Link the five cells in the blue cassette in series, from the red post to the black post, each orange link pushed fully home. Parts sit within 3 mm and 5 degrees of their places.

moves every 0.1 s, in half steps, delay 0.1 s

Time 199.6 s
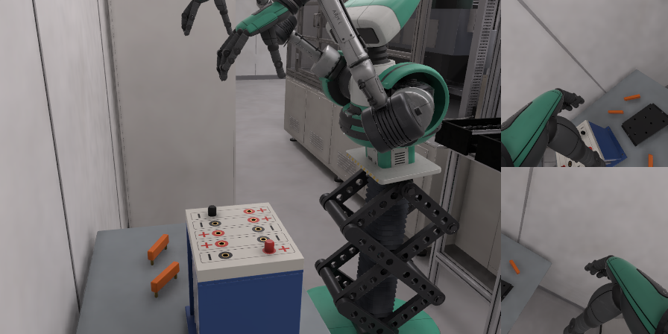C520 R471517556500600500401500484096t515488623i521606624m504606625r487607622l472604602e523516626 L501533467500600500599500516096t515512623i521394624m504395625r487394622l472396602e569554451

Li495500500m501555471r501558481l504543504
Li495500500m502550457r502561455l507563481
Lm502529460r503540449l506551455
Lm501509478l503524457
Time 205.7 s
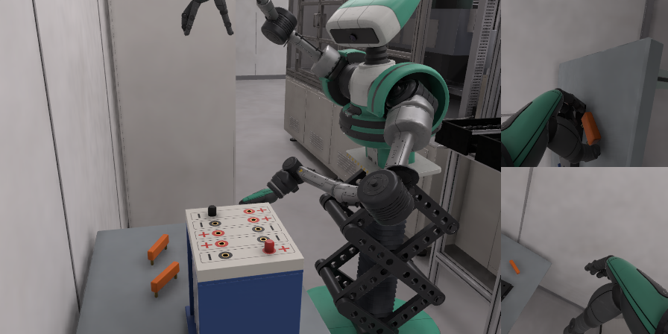C520 R471517556500600500401500484096t515488623i521606624m504606625r487607622l472604602e523516626 L500652516482582445595499468041t515492625i515415626m506457574r490460566l479461560e574598462

hold
Lt500498500i500502500
Lt500495500i500504500
hold
Li500499500
Lt500497500i500499500
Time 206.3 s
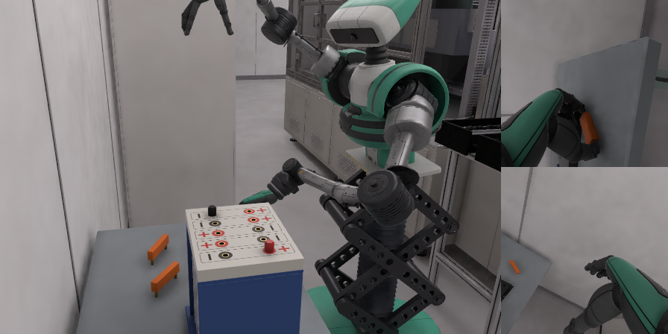C520 R471517556500600500401500484096t515488623i521606624m504606625r487607622l472604602e523516626 L500652516482582445595499468036t515487625i515416626m506457574r490460566l479461560e574598462

Lt500497500
hold
Lt500497500
Lt500496500
hold
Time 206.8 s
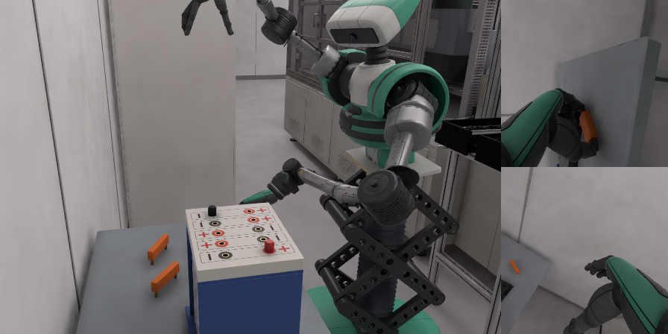C520 R471517556500600500401500484096t515488623i521606624m504606625r487607622l472604602e523516626 L500652516482582445595499468033t514484625i515416625m506457574r490460566l479461560e574598462

Lt500496500
Lt501496500
hold
Lt501496500
Lt501495499i501505500m500500499r500500499
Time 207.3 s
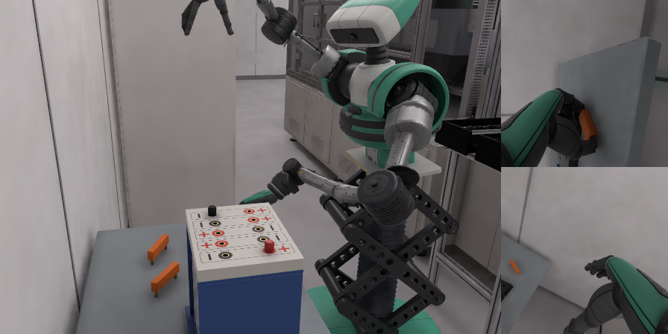C520 R471517556500600500401500484096t515488623i521606624m504606625r487607622l472604602e523516626 L500652516482582445595499468030t514481625i515416626m506457574r490460566l479461560e574598462

Lt501488497i501513499m500500497r500500497l500500498
Lt502481495i502521497l501500497
Lm500500497r500500497
Lt502481496i502522497m500500497r500500497l501499497
